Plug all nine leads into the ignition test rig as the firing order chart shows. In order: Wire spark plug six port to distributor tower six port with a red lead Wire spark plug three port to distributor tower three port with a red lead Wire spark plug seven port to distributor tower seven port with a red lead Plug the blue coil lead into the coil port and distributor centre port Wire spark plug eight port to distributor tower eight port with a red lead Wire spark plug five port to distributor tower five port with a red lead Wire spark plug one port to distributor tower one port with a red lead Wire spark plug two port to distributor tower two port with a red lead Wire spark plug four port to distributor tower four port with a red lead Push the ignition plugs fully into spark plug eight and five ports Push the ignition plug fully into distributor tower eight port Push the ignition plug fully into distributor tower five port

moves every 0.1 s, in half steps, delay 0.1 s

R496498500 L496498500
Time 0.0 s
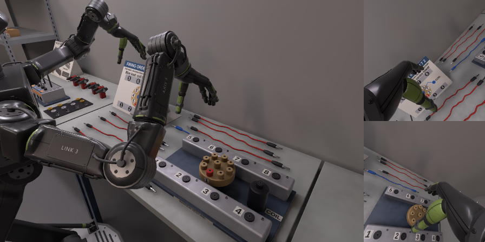C531 R505577406500600500581500559096t515488623i521606624m504606625r487607622l472604602e469577336 L441560487500600500419500442096t515512623i521394624m504394625r487393622l472396602e371552514

Lm500502500
Li498500500m500519499r500511501l500502501
Li496500500m500544485r500542494l502524507
Li495500500m502555462r502564467l506554496
R498496501 Lm502542456r503552448l507562468
Li498500500m502518468r502525456l504538454
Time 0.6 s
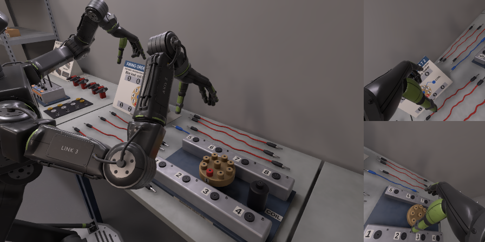C531 R505577406500600500581500559096t515488623i521606624m504606625r487607622l472604602e469577335 L441560487500600500419500442076t515512623i517395624m505447600r488449604l476436606e371552513

Lr501504479l502512463
Lm500501494r500500495l500500484
Lm500500496r500499495l501500494
Rm500498500
Ri498500500m500481499r500489501l500498501 Lm500500498r500500498
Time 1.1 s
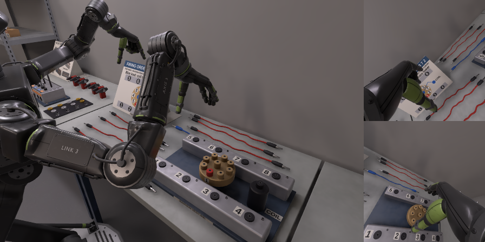C531 R505577406500600500581500559096t515488623i521606624m504606625r487607622l472604602e469577336 L441560487500600500419500442072t515512623i516395624m506456575r490460568l479462560e371552513

Ri496500500m500456485r500458494l502476507 Lr500500499
Ri495500500m502445462r502436467l506446496
Rm502458456r503448447l507438468
Ri498500500m502482468r502476456l504462454
Rl502488463
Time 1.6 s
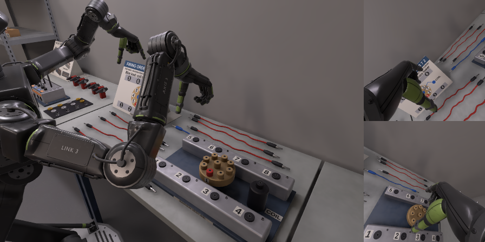C531 R505577406500600500581500559072t515488623i516604624m506545585r490540581l478541587e469577336 L441560487500600500419500442072t515512623i516395624m506456574r490460567l479461559e371552513

Rm500499494l500500484
Rt500501500i500499500m500500496r500501495l501500494 Lt500499500i500501500
Rt500511501i500489501 Lt500488501i500511501
Rt500514501i500488501m500500498 Li500512501
Rt500515501i500485501 Lt500485501i500515501
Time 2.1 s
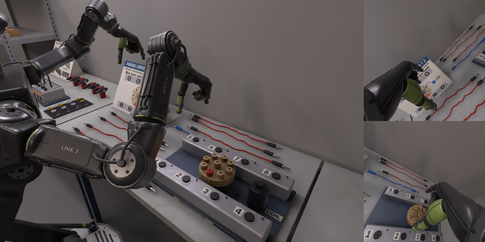C531 R505577406500600500581500559062t515494624i516598625m506544575r490540567l479539560e469577336 L441560487500600500419500442062t515506624i516402625m506456574r490460567l479461559e371552514

Rt500513500i500486500 Lt500487500i500514500
Rt500513500i500487500 Lt500486500i500514500
Rt500513500i500488500 Lt500487500i500512500
Rt500512500i500488500 Lt500488500i500512500
Rt500510500i500488500 Lt500490500i500512500
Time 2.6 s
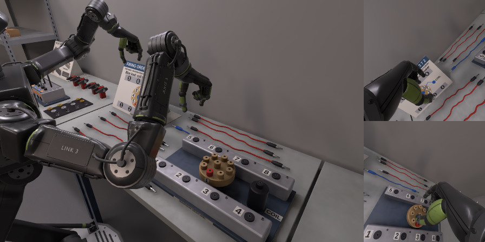C531 R505577406500600500581500559031t515515624i516578625m506544574r490540566l479539559e469577336 L441560487500600500419500442031t515485624i516422625m506456574r490460567l479461559e371552514

Rt500509500i499493500 Lt500491500i499507500
Rt500508500i499496500 Lt500492500i499504500
Rt500503500i500497500 Lt500497500i500503500
Rt500499500i500499500 Li500501500
Rt500508498i501489498m500500499r500500499l500501499 Lt500491498i501511498m500500499r500499498l500499499
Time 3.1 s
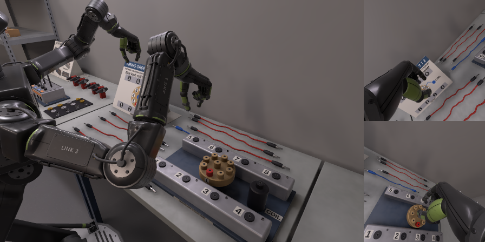C531 R505577406500600500581500559015t515526624i515568625m506544574r490540566l479539559e469577336 L441560487500600500419500442015t515474624i515432625m506456574r490460567l479461559e371552514

Rt500502500i500498500m500500501r500500499l500501500 Lt500498500i500502500m500500501r500500499l500499500
Rt501511498i501490498m500500499r500500498l500500499 Lt501489497i501511497m500500499r500500498l500500499
Rt500498501i499504501m500500501r500500501l500500501 Lt500503501i499496501m500500501r500500501l500500501
Rr500500501
Lr500500501
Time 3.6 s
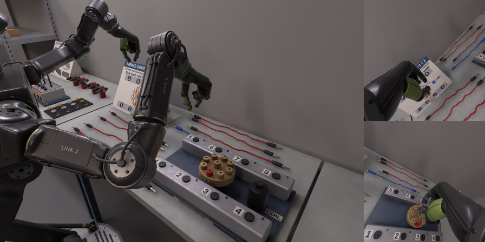C531 R505577406500600500581500559006t516531624i516562625m506543574r490540566l479539559e469577336 L441560487500600500419500442006t516468623i516438624m506457574r490460566l479461559e371552514

hold
Rt500499500
hold
hold
R496498500
R494496501 L494496501
R494494501
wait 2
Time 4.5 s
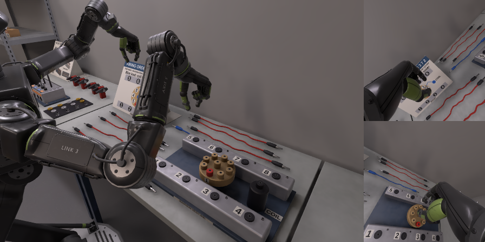C531 R505577406500600500581500559012t515528624i515566626m506544575r490540566l478539560e469577336 L441559487500600500419500442012t515472625i515435625m506456575r490460566l479461560e371552514

hold
B501498501
B502493503
B505485506
B508476509
B511468512
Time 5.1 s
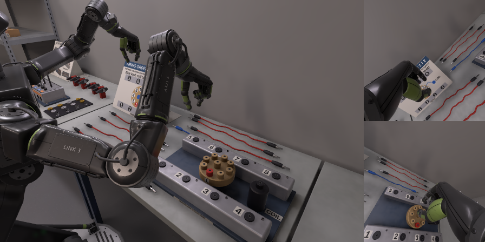C531 R507576406500600500580500560012t515528624i515566626m506544575r490540566l478539560e476577334 L442559486500600500420500440012t515472625i515435625m506456575r490460566l479461560e374552510

B513462514
B515456516
B516451519
B518447521
B519444521
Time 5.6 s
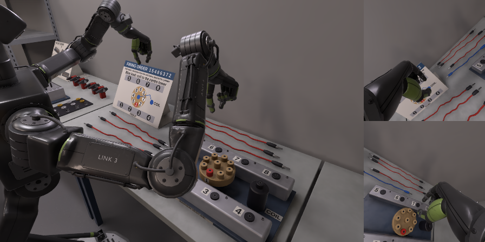C531 R526577401500600500577500564012t515528624i515566626m506544575r490540566l478539560e495577329 L456560478500600500423500436012t515472625i515435625m506456575r490460566l479461560e385552499

B520442522
B520442522
B521441523
B520442522
B519445521
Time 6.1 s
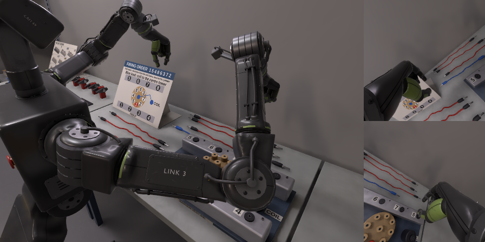C531 R553577397500600500571500570012t515528624i515566626m506544575r490540566l478539560e528577322 L478559467500600500429500430012t515472625i515435625m506456575r490460566l479461560e404552483

B517449519
B516453518
B514459516
B512465514
B509473511
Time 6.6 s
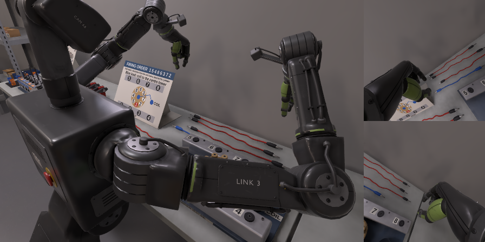C531 R577577395499600500566500575012t515528624i515566626m506544575r490540566l478539560e557577319 L496559460500600500434500425012t515472625i515435625m506456575r490460566l479461560e421552470

L494498501 B507480508
B504488504
hold
hold
hold
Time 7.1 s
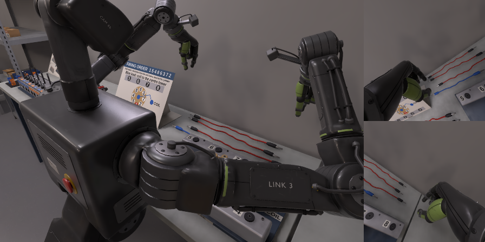C531 R585577395499600500564500577012t515528624i515566626m506544575r490540566l478539560e567577319 L503559458500600500436500423012t515472625i515435625m506456575r490460566l479461560e427552466

hold
hold
hold
hold
hold
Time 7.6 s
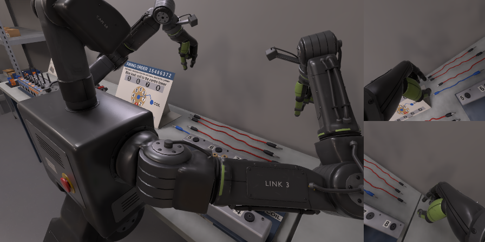C531 R585577395499600500564500577012t515528624i515566626m506544575r490540566l478539560e567577318 L503560458500600500436500423012t515472625i515435625m506456575r490460566l479461560e428552466

hold
hold
R500502513498500496500 L500506513501500502500e494494501
R503510530496500493500 L506516530505500506500e487484500
R506518553495500489500 L510530557509500509500e480482501
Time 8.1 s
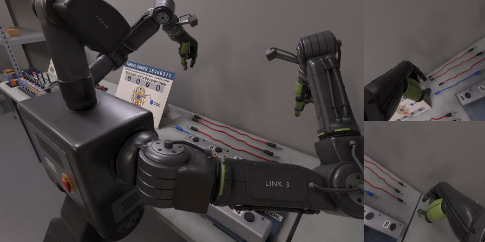C531 R585577396501600500564500577012t515528624i515566626m506544575r490540566l478539560e567577319 L503560459499600500436499423012t515472625i515435625m506456575r490460566l479461560e427552466

R509526572493500486500 L511542577510500511500e486494503
R512530583491500482500 L510546589513500513500
R517534588490500480500 L514552591514502515500
R517538585490500480500 L517558590516502514500
R515542580490502480500 L517562585516500514500
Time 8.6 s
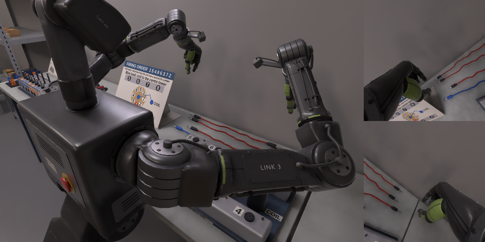C531 R590586418515598491564497577012t515528624i515566626m506544575r490540566l478539560e565578340 L507573483485598512435499424012t515472625i515435625m506456575r490460566l479461560e427553467

R510548575490500480500 L518568578516500514500
R507554572490500480500 L519574571517502512500
R507564564490500480500 L516584564517502512500
R507572555488500481500 L512592556518500514500
R505578542488500481500 L511600546518500514500
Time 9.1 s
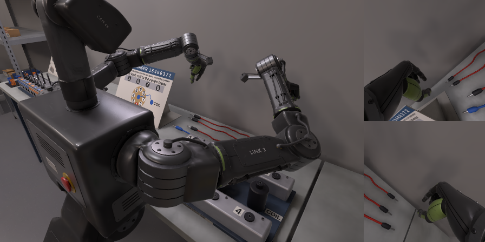C531 R593599436530593482563495577012t515528624i515566626m506544575r490540566l478539560e561581354 L511592502474593524435501424012t515472625i515435625m506456575r490460566l479461560e432560466

R503582534489500483500 L511604535517502512500
R501586529489500483500e475526535 L509606527517502512500
R499586525489500483500 L508606521517500512500
R499586521489500483500 L507602519516500510500
R498582519490500485500 L509596518515502508500
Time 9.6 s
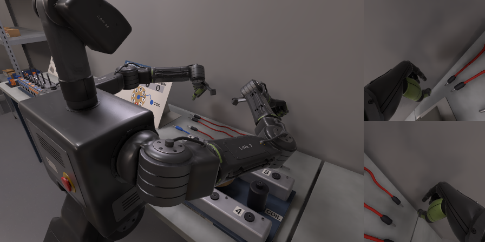C531 R595622445545585471563494578012t515528624i515566626m506544575r490540566l478539560e554588364 L513620513462584538435504424012t515472625i515435625m506456575r490460566l479461560e440574463

R496562515493500490500 L507576514510502506500
R495540509496500496500 L504552507507502505500
R496518502498500496500 L499522503
R497504499 L497504499
L498498496
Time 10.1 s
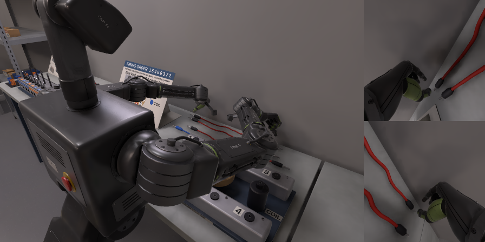C531 R595637449551578465562494578012t515528624i515566626m506544575r490540566l478539560e547594370 L515638518457578545433506426012t515472625i515435625m506456575r490460566l479461560e446584458

hold
hold
hold
hold
R500498496 L500496496
hold
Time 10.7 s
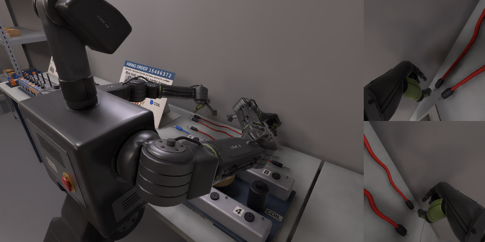C531 R595638449552578465562493578012t515528624i515566626m506544575r490540566l478539560e547594370 L515638517458579545433507426012t515472625i515435625m506456575r490460566l479461560e446584458

hold
L497498499
Le507496496
hold
hold
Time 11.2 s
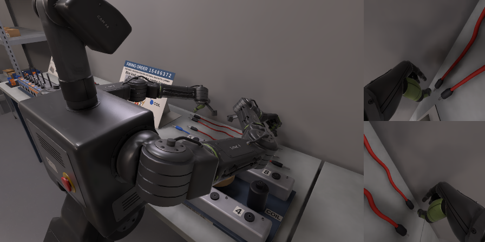C531 R596638449552578465562493578012t515528624i515566626m506544575r490540566l478539560e547594370 L515638517458579545433507426012t515472625i515435625m506456575r490460566l479461560e446583458

R496504497500502500500 L497504495500498500500
R496514497 L496514493
R496528497503502501500 L496526493502496499500
R496536497 L496534493501496497500
R497532499500502500500 L499532494499498498500
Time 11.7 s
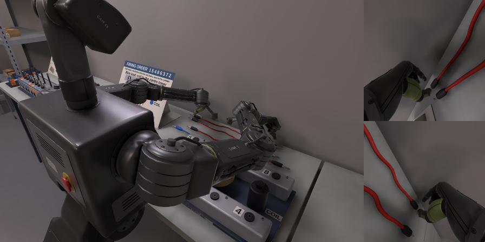C531 R595644449551579465564493577012t515528624i515566626m506544575r490540566l478539560e545597371 L515644516457579544435507424012t515472625i515435625m506456575r490460566l479461560e448587457

R495526498t500505500i500495500 L498526496t500494500i501505500
R496516497 L496516497
R498508496t500505500i501494500 L496506497t500494500i500506500
Rt501505500i501494500 Lt500495500i500505500
R498500496t502507498i502491497r500500499 Lt501492497i501509497m500500499
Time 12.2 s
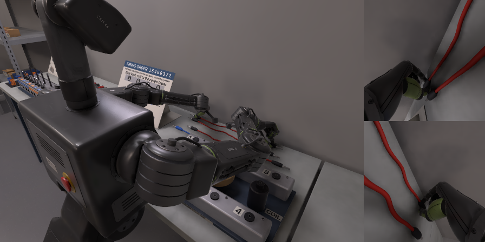C531 R595648449550579465564493576006t514532624i516561626m506543574r490540566l478539560e543598372 L515648516457579544436507424005t514468625i515438626m506456574r490460566l479461560e449589455

Rt504524491i505475489m500500497r500500497l501500498 Lt504475490i505525489m500500497r500500497l500500498
R498498496t506538480i508462477 L497498499t504469485i506531484l501500497
R497486499t507542476i509461475m500500497r500500497l501500497 L498488496t503476490i504523489m500500497r500500497
R497472499t507540478i509462477m500500497r500500497 L500474496i504524489m500500497r500500497l501499497
R496454502t505532485i506468484m500500497l501500498 L500454496t503481493i501520492m500500497r500500497
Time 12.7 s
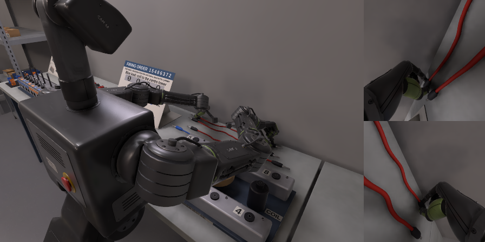C531 R595646449550579465564493576002t514535624i516559625m506544571r490540563l479539557e544597371 L516646516457579544435507424001t512464623i523441625m506456571r490460563l479460556e448588456

R492446502t504524490i505475489m500500497r500500497l500500498e509474505 L499444494t506482494m500500497r500500497l500500498
R492454502t503519493i503479492m500500497l500500498 L501452493t509482494m500500497r500500497l500500498
R494466501i504479491m500500497r500500497l500500498 L502468495i503520492m500500497l500500498
R496482500m500500497r500501497l500501498 L499482498m500500497r500499497l500499498e505490497
R499492498 Le505490497
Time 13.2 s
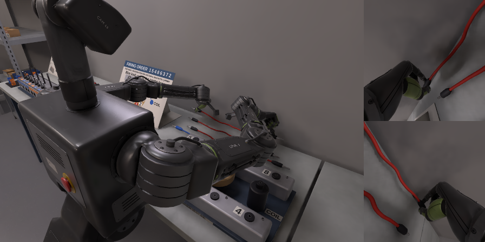C531 R594636450550579465564493576003t514534624i517559626m506544567r490540559l479540554e546593371 L516636515457579544436507424003t516466624i516441625m506456566r490460559l479460553e447584458

Rm500500497r500501498l500501498 Lt502480492i504519492m500500497l500499498
Rt505520493r500501498l500501498
Lt501480492m500499498r500499499
Rt508520493i498479491m500501499r499501499l500501499
hold
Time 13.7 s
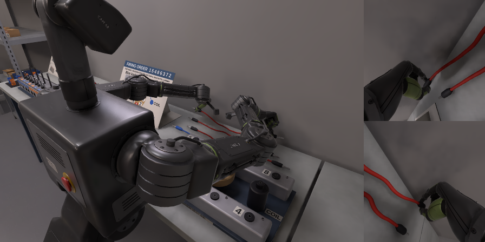C531 R594636450550579465564493576002t512534624i522558626m506544564r490542556l478541551e546593371 L516636515457579544436507424003t516466624i519440625m506456563r490459557l478459551e447582458

Rt509520493r500502500 Lt503481493r499498499
hold
hold
hold
Lt505481493
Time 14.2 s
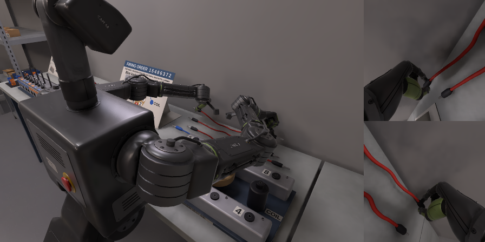C531 R594636450550579465564493576003t517534624i520559626m506545563r490543556l478542551e546593371 L516636515457579544436507424003t514466624i519440625m506455563r490457556l478458551e447582458

hold
hold
hold
hold
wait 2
R495486494504500503500 L498488496497500499500
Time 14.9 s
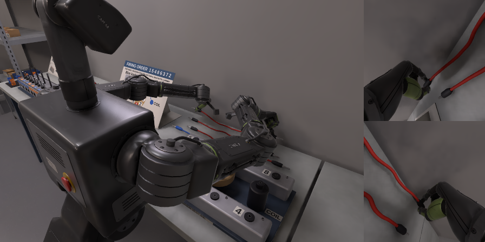C531 R594636450550579465564493576004t517533624i520559626m506545563r490543556l478542551e546593371 L516636515457579544436507424003t515466624i519440625m506455563r490457556l478459551e447582458

R491474487505500506500t505521492 L499476494494502496500t505480493
R485464470509498513500 L503466487488506490500
R473458455515496522500 L505460479481508485500
R462456441518498527500t504523491i500477490 L506460468473510482500
R455460435520498531500t504528488i502473487 L508464458471510481500
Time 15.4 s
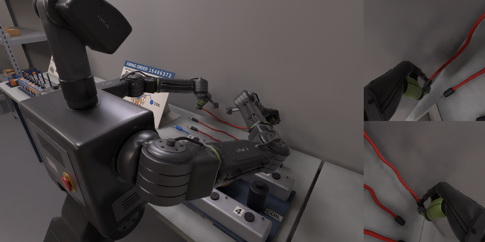C531 R590629444543586472563494577004t519533624i519559626m506545563r490543556l478542551e553593362 L517630512464585538433505426003t516466624i519440625m506455563r490457556l478459551e443579461

R452468434520496532500t503532485i502469483 L509468451471512481500
R448470436520496532500t504535482i503465480e526506422 L514472446470512479500
R446472440519498533500t503538480i508464479 L515476444470512479500
R448472443519498535500t501541477i509461475 L513476440470512479500
R447474446521496534500t498539478 L513476436470512479500
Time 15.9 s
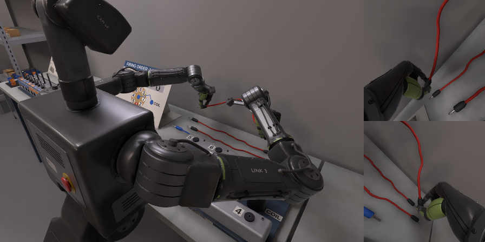C531 R576621428517598491563497578001t524535623i516558625m506545563r490543556l478542551e562595340 L522623498484598515425498433003t518466624i519440625m506455563r490457556l478459551e434577465

R445476447520496532500i509460474 L511478432468510480500t503478491i501522490
R447476451520496532500t495537479i510459474 L510480430468510480500t503480493i501520492e480508505
R448474454521496534500 L511482428470512479500i501519492
R450474458521496534500t494537479i510458473 L509484424470512479500t502480493
R452476461520496532500 L508484420470512479500
